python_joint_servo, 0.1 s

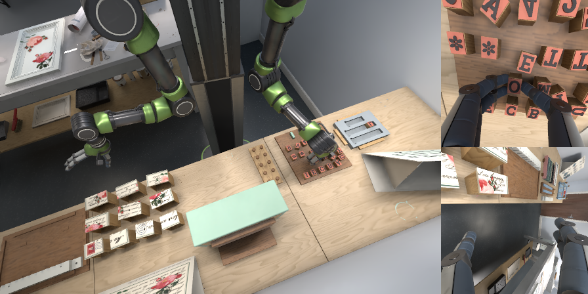R joints 70 -15 125 0 -100 0, 218 -595 1082, 26 -72 -65, 22 -61 76, 126, tips 0 -75 146, 12 74 147, -12 74 147. L joints 27 -17 99 -38 -75 -96, 298 403 890, 1 -3 -100, -24 97 -3, 17, tips 0 17 145, 12 -17 146, -12 -17 146. Torso joints 828. Base. Camera 611 -22 1799, -46 -2 -89, 15 98 -10
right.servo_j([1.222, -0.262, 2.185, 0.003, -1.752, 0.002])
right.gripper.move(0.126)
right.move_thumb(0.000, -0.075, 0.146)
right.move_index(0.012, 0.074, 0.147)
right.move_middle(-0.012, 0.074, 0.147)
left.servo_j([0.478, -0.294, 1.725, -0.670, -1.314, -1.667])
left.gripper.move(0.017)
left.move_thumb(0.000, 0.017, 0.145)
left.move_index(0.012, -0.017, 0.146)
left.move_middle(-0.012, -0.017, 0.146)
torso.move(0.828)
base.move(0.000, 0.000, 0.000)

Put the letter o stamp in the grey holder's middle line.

left.servo_j([0.480, -0.305, 1.778, -0.664, -1.346, -1.696])
left.gripper.move(0.003)
left.move_thumb(0.000, 0.010, 0.142)
left.move_index(0.012, -0.009, 0.144)
left.move_middle(-0.012, -0.009, 0.144)
